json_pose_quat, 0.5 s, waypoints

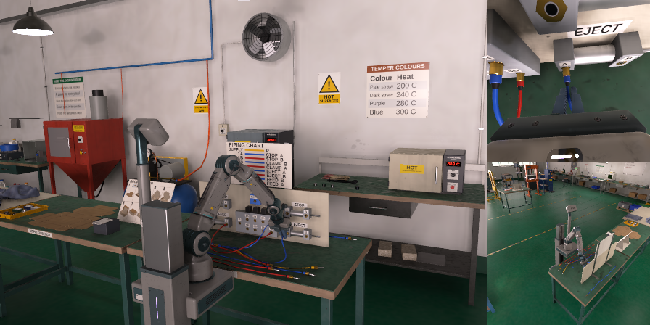R 606 -183 884, 50 0 -87, -1 -100 0, 9. Base. Camera -1316 -1062 1625, 85 50 -16, 50 -87 -3
{"arm": {"position": [0.606, -0.183, 0.884], "rotation": [0.001, 0.966, -0.003, 0.260], "gripper": 0.009}, "base": [0.000, 0.000, 0.000]}

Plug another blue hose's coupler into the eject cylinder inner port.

{"arm": {"position": [0.619, -0.182, 0.882]}, "base": [0.000, 0.000, -0.001]}
